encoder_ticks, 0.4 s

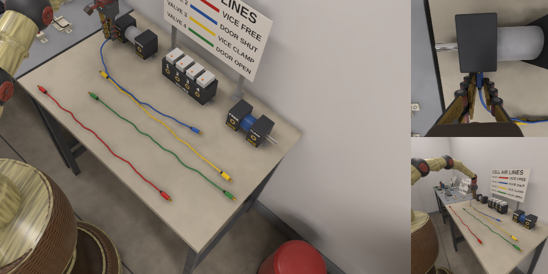R joints -1 59 9 47 0 64 26, 846 21 58, 1 0 -100, -42 -91 -1, 15. Torso joints 248. Base. Camera -144 -573 1115, 52 6 -85, 28 -95 10
2033,2718,2153,2584,2051,2775,2346,15,248,0,0,2048

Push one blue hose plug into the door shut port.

2034,2731,2146,2569,2051,2785,2345,0,248,0,0,2048
